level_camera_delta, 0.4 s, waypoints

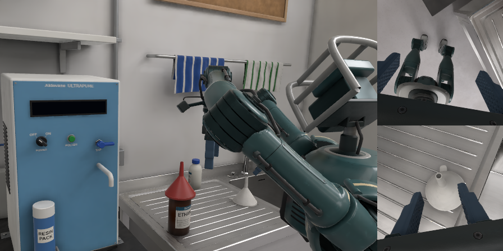R 337 454 1427, -60 77 24, 37 -1 93, 50. L 74 233 827, 0 100 0, 20 0 98, 110. Camera 617, 1 18 98, 100 -5 0

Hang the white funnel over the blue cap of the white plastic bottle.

R446568520500500500500 L500500500
